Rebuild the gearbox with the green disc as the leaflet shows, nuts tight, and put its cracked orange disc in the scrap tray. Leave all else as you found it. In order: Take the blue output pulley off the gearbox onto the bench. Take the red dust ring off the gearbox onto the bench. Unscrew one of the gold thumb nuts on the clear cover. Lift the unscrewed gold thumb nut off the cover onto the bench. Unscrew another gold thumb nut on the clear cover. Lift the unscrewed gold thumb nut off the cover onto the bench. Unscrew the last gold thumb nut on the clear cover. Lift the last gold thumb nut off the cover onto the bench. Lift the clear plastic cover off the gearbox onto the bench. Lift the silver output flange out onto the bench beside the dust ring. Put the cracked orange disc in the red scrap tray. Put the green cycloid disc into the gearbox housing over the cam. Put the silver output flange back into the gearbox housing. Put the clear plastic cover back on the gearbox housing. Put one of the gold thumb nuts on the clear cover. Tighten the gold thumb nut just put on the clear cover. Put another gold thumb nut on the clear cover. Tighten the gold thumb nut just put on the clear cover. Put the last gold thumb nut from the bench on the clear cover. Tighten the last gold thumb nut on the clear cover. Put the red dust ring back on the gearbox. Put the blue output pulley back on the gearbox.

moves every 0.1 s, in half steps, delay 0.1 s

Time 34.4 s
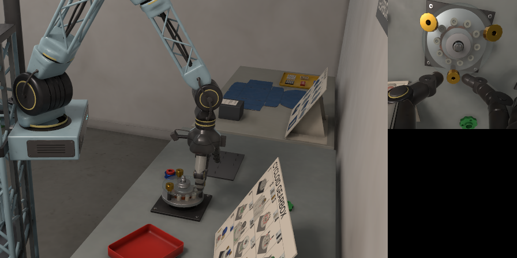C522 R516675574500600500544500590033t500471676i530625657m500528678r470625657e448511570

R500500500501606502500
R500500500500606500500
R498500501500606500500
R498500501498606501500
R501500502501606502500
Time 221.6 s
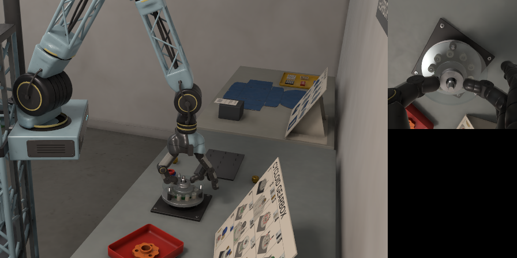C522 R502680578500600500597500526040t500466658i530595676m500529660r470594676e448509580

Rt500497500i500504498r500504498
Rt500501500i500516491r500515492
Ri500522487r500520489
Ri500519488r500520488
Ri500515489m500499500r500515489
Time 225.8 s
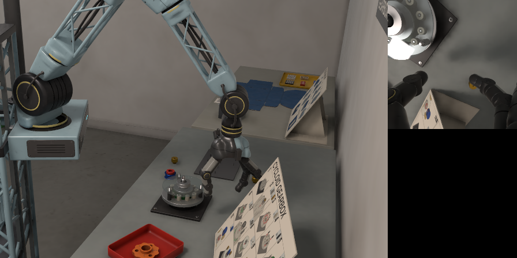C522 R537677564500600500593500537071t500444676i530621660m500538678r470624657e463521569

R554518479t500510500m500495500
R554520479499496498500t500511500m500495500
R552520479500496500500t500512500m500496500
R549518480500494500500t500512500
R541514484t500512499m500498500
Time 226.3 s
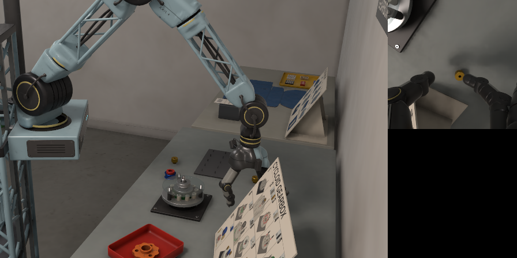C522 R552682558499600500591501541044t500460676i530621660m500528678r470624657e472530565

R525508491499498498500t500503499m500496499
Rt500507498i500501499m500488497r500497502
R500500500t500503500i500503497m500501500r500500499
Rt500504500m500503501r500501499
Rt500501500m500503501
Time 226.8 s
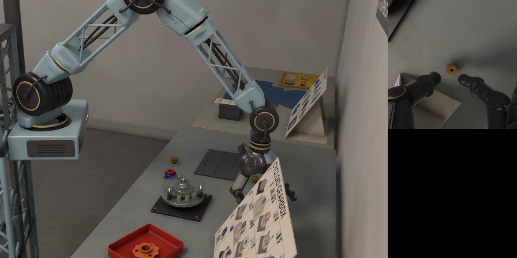C522 R555683557500600500591500542031t500468675i530621661m500522677r470623658e473532565

R500508500t500502501i500505496m500503501
R499522498t500502500
R499536498
R499542498t500501500i500501499m500501500
R500536500
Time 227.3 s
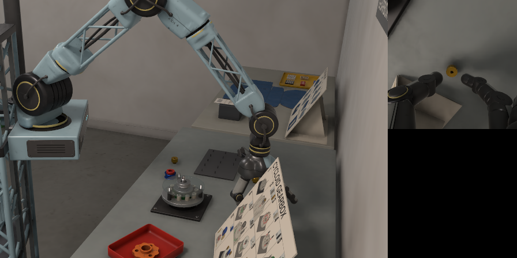C522 R555688557500600500591500542033t500470676i530625657m500527678r470625657e476536564

R500530500
R500520500
hold
hold
hold
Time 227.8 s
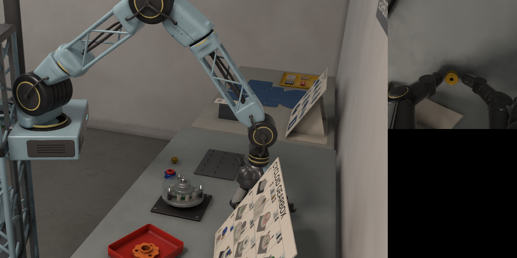C522 R555694557500600500591500542033t500471676i530625657m500527678r470625657e478538563

Rt500501500m500498500
Rt500505500m500495500
Rm500495500
Rt500505500m500495500
Rt500505500m500495500
Rt500505500m500495500
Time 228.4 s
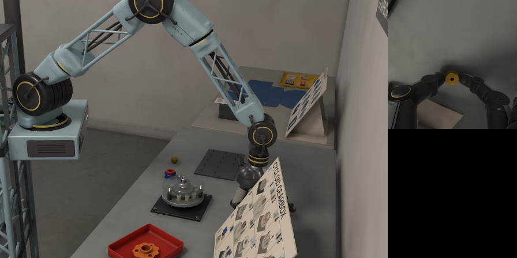C522 R555694557500600500591500542023t500476676i530625657m500522678r470625657e478538563

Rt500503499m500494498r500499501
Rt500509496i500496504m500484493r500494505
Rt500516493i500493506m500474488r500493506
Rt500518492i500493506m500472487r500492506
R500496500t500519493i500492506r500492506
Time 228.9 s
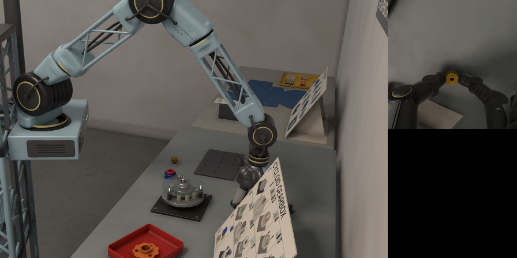C522 R555694557500600500591500542018t500478675i530618663m500519678r470617663e478538563

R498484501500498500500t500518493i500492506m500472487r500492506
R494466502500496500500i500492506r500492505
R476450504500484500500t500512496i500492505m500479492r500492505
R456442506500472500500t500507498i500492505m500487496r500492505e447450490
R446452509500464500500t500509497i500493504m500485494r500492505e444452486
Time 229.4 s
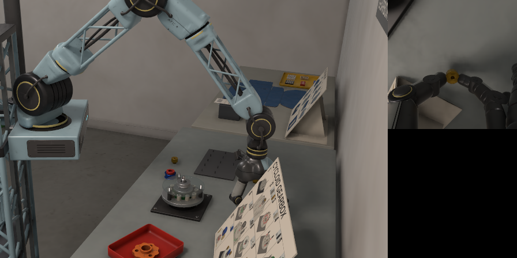C522 R551685558500600500586500551018t500478675i530607670m500519678r470606670e472531563

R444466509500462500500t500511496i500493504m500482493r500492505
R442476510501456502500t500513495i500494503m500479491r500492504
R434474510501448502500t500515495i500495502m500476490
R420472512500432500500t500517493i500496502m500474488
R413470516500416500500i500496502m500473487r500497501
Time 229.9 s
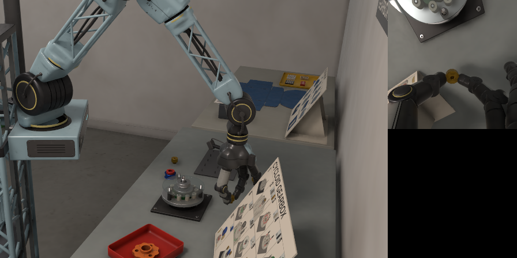C522 R535678560501600500556500583017t500478675i530599675m500518677r470596676e458521560

R413470516501406502500t500517493i500496502
R421472514501404502500i500497501
R428476511501404502500
R437478511501404502500
R442480510501402502500
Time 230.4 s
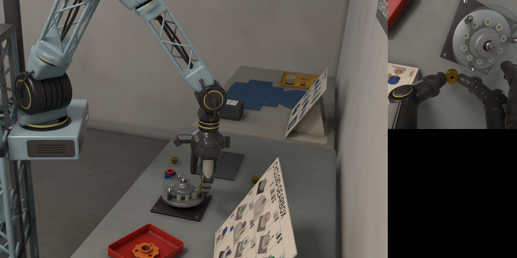C522 R515671563500600499476501597017t500478675i530594676m500518677r470594676e441513555

R448482508501402502500
R450482507501404502500e447494465
R452482507501404502500
R452484507500404500500
R454484506500402500500
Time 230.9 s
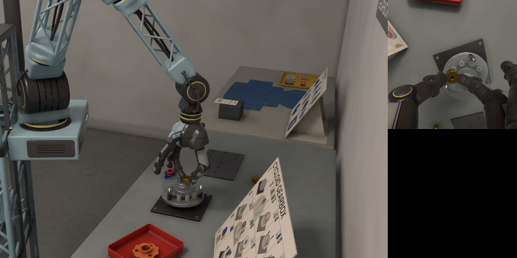C522 R501666566501600499407501538017t500478675i530595676m500518677r470594676e428511548

R453486509501402502500
R453490509501406502500e454508455
R460504507502420501500e464524435
R470518504502440501500e479544417
R484534502501466502500e501552421
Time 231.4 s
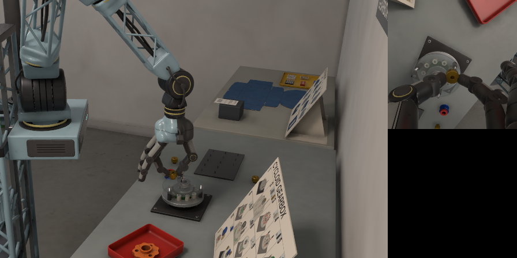C522 R491667567500600500405500470017t500478675i530595676m500518677r470594676e418514535

R496538501500488500500e517540450
R501526502
hold
R498500501
hold
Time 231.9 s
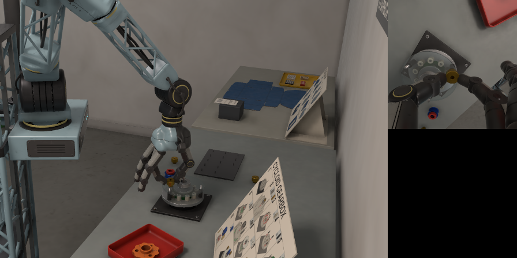C522 R491671567500600500405500468017t500478675i530595676m500518677r470594676e420520528

hold
Ri500512494m500473488r500512494
hold
Ri500511494r500511494
Ri500511493r500511493
Ri500511493r500511493
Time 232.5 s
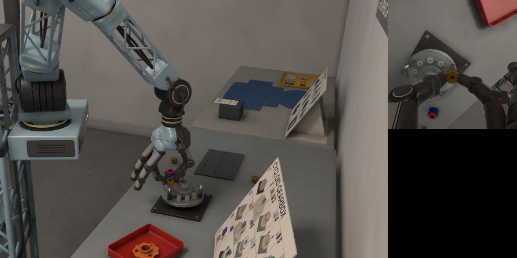C522 R491671567500600500405500468017t500478675i530606670m500518677r470606670e420520528

Ri500511492r500511493
Ri500510492r500510492
Ri500510492r500510492
hold
hold
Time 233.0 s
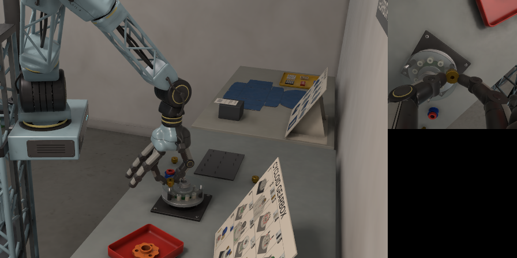C522 R491671567500600500405500468017t500478675i530623658m500518677r470623658e420520528

R499502502
R497504505
R498508507
R499510504
R501512502
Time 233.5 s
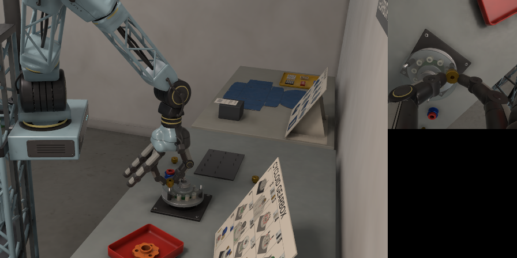C522 R491673568500600500405500468017t500478675i530625656m500518677r470625657e422520528

R500512500500506500500
R500508500500540500500
R502504501500576500500
R504500501500600500500
R504498501500606500500
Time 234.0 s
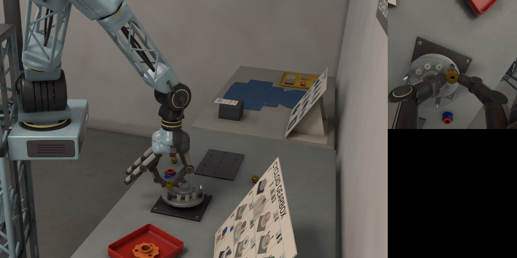C522 R491675569500600500402500521017t500478675i530625656m500518677r470625657e425516535

R501498498500608500500
R501498498500608500500
R501498498498608501500e513476555
R501498498498608501500
R499498498500608500500
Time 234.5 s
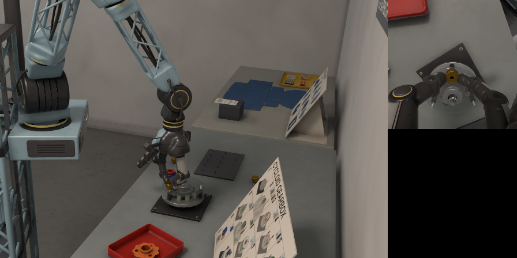C522 R492675568500600500451500587017t500478675i530625656m500518677r470625657e429510550

R499498498499606498500
R499498496500606500500
R498496499498608501500
R498498499500608500500
R498498499500608500500
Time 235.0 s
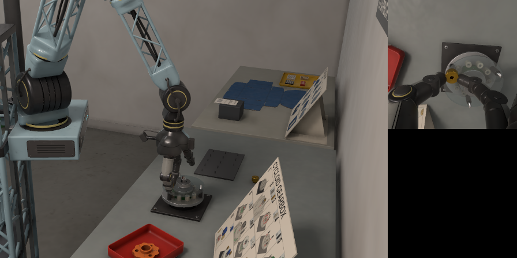C522 R493675567500600500542500591017t500477675i530625656m500517677r470625657e432506562

R496498499500608500500
R496498499498608501500
R496496501498606501500
R496498501500606500500
R497498503500606500500e508494529
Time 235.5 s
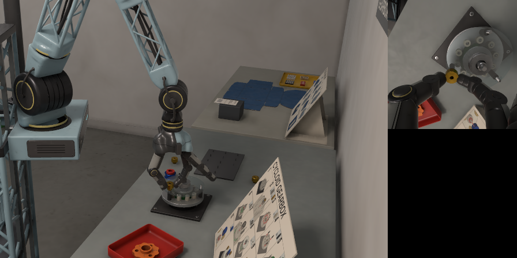C522 R492675566501600500599499510017t500477675i530625656m500517677r470625657e435505572

R497498503500608500500
R497498503500608500500
R497496505500608500500
R499498504500608500500
R499498504500606500500
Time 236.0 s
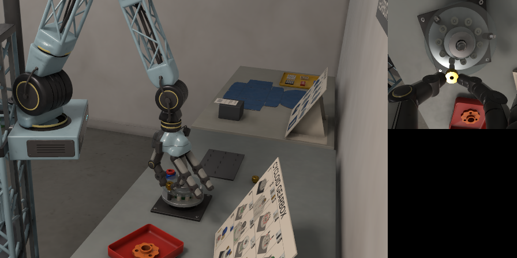C522 R491675566500600500573499431017t500477675i530625656m500517677r470625657e437504580

R500496506500606500500
R502498506500608500500
R502498506500608500500
R502496506500608500500
R504498505500606500500
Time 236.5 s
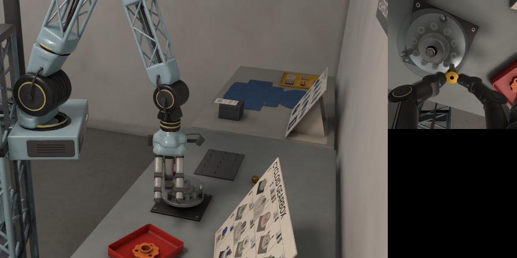C522 R490675567500600500478499403017t500477675i530625656m500518677r470625657e440504590

R504498505500606500500
R505496503500606500500e506502529
R505498503500608500500
R505498503499608498500
R505498503499608498500
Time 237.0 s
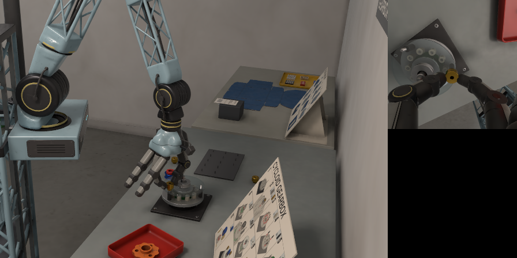C522 R491675568500600500412500452017t500478675i530625656m500518677r470625657e443505598

R504498501500608500500
R504498499500606500500
R504498499500606500500
R504498499500604500500
R502498499500584500500
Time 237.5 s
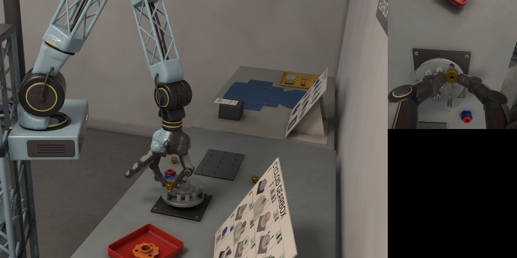C522 R492675569500600500409500542017t500478675i530625656m500518677r470625657e447507609

R502498499500556500500
R499498498500540500500
R499498498500536500500e511512540
R498498499500538500500e521522569
R500498500498532501500e526528580
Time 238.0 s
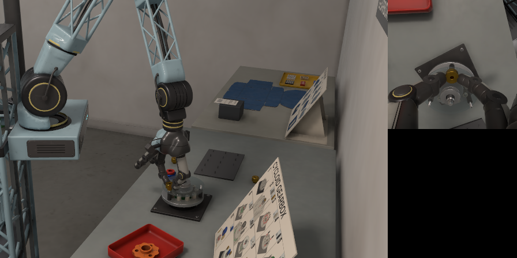C522 R492675568500600500435500576017t500478675i530625656m500517677r470625657e450510619

R500498500498520501500e517520553
hold
hold
R498496501t500516494i500502498m500476490r500502498e498502509
R498496501500492500500t500507497i500501499m500489496r500501499e499502511
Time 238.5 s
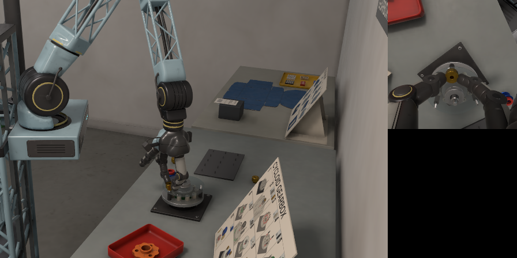C522 R492675568500600500442500581017t500478675i530626656m500517677r470626656e452513626

R498496499500458500500t500499500i500499500m500499500r500499500e491492490
R498494499500418500500m500501500
R497494497499396498500
R499496496499392498500t500499500i500503497m500500499r500503497
R499498496500392500500t500498500m500500499
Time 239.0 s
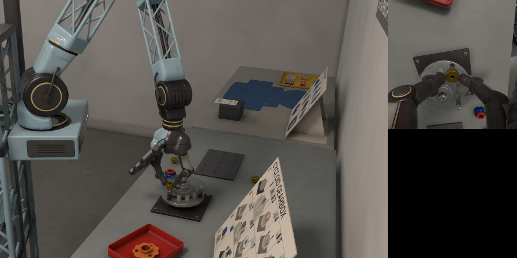C522 R492674568500600500402500519022t500476676i530620661m500521678r470620661e448509617

R499498498500392500500t500494500m500504499
R499500498500394500500t500495500m500506499
R499500498500394500500t500497500m500506499
R500500500500394500500i500505496m500503500r500505496
R500498500500394500500r500503497
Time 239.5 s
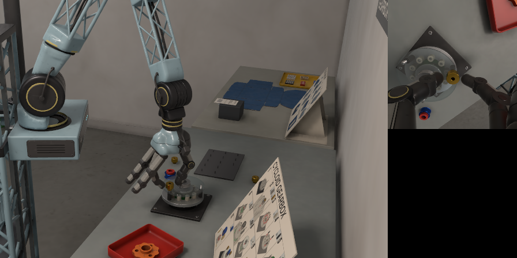C522 R492674568500600499421500439033t500471676i530621660m500528677r470621660e445506606

R498500501500394500500m500499501r500504496
R500500500500394500500i500501499r500502498
R498500501500392500500
R498498501500392500500
R498500501501394502500
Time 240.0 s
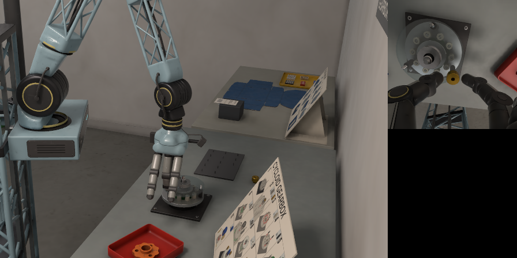C522 R491674568500600499504499400032t500471676i530625657m500527678r470625656e441504597

R500500500501394502500
R500500500502394499500
R499500498502394499500
R499500498500394500500
R500500500500394500500
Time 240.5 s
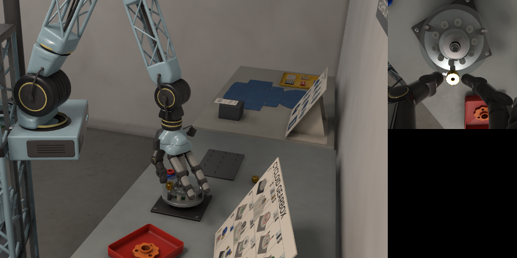C522 R491674568500600499583500444032t500471676i530625657m500527678r470625656e439504588

R500498500500394500500
R498500499500394500500
R500500500500394500500
R500500500501394502500
R500500500501394502500
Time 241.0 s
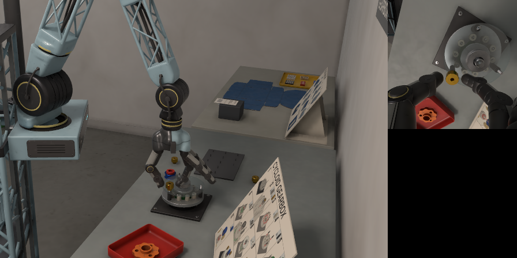C522 R491674568500600499594500534032t500471676i530625657m500527678r470625656e436503580

R499500498500394500500
R500500500502394499500e488504456
R500500500500394500500
R501500498500392500500
R500502500500392500500
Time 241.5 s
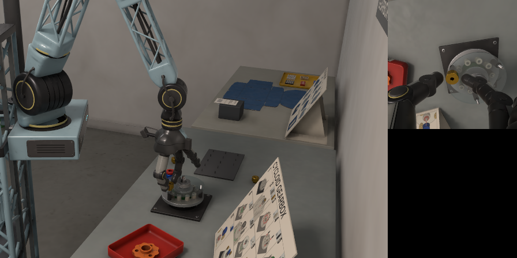C522 R491674568500600499527500596032t500471676i530625657m500527678r470625656e434504571

R500500500500394500500
R500500500500394500500
R500500500500394500500
R500500500500394500500
R500502500501394502500
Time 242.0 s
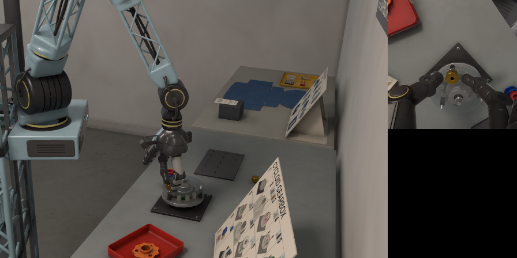C522 R491674568500600500438501578032t500471676i530625657m500527678r470625656e431506561

R500500500500394500500
R500502500500394500500
R500502500500394500500
R500502500500394500500
R500502500500400500500
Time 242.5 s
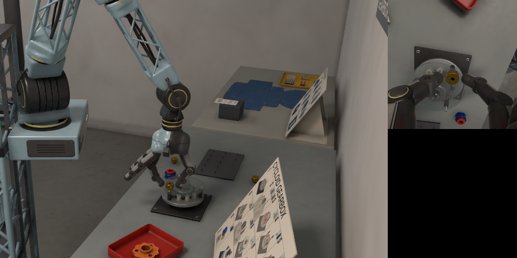C522 R492675568500600499400500496032t500471676i530625657m500527678r470625656e428510548

R498502501500436500500
R500502500500474500500
hold
hold
hold
Rt500508500i500501499m500495501r500501499
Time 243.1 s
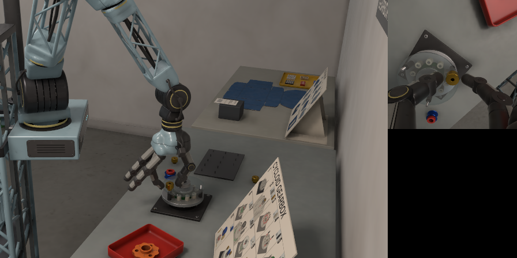C522 R491675568500600499405500467032t500471676i530625657m500527678r470625656e427512544

hold
Rm500494501
Ri500501499m500493499
Rt500505500m500492499
Rt500506500m500492499
Rt500508499m500491498
Rt500509499m500490497
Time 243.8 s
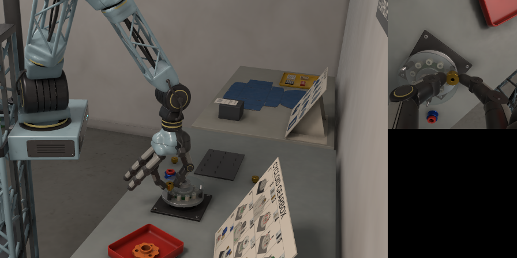C522 R492675568500600499405500468019t500479677i530626655m500521680r470626656e427512544

Rt500509497m500489496
Rt500510496
Rt500510494
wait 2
R500500500500542500500
R500500500500584500500
R500498500500606500500
R500498500500608500500
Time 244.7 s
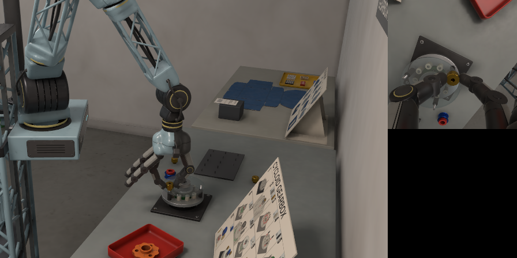C522 R492675568500600499400500504019t500479675i530626655m500521679r470626655e429510550

R498498501500608500500
R499498502499608498500
R498498501499606498500
R501498502500606500500
R500498500500606500500
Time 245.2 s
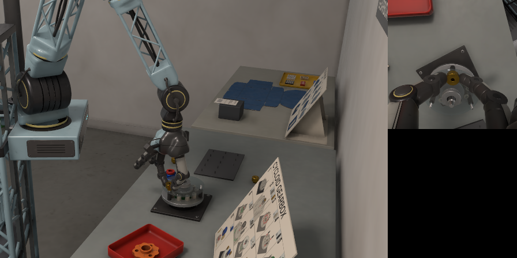C522 R491675567500600500445500583019t500479675i530626655m500521679r470626655e432506562

R501498502500606500500
R501498502500606500500
R501498502500606500500
R501498502498608501500
R501498502498608501500
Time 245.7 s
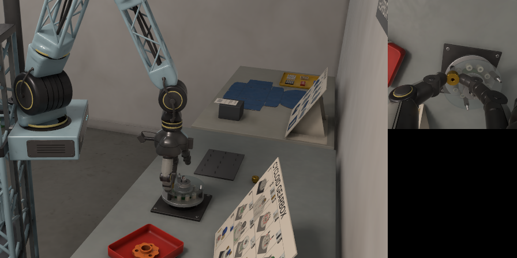C522 R491675567500600500544500590019t500478675i530626655m500521679r470626655e435505572

R501498502500606500500
R501498502500606500500
R501498502500606500500
R501498502498606501500
R501498502498606501500
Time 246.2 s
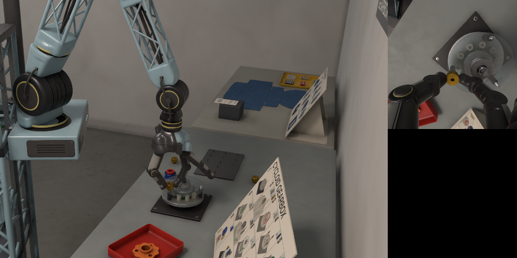C522 R491675568500600500596500526019t500478675i530626655m500520679r470626655e438504581

R501498502500606500500
R501498502500608500500
R501498502500608500500
R501498502500606500500
R500498500500606500500
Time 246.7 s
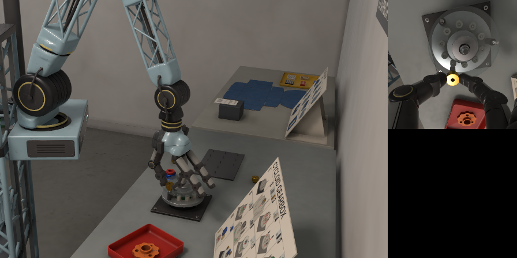C522 R491675568500600500571500430019t500479675i530626655m500521679r470626655e440504590

R500498500500606500500
R501498502501606502500
R501498502501606502500
R500500500500606500500
R500500500500606500500e511504532
